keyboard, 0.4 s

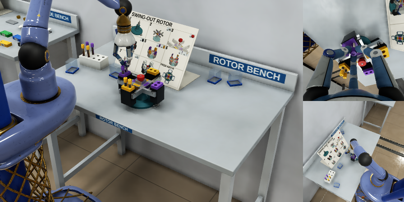R -119 782 1571, 1 100 0, 99 -1 -10, 11, tips 0 -14 146, 12 6 147, -11 7 147. Base. Camera 943, 0 53 85, 100 1 0

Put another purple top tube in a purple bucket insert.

> f10 z2 thumb 0 -9 4 index 11 6 5 middle -12 6 6
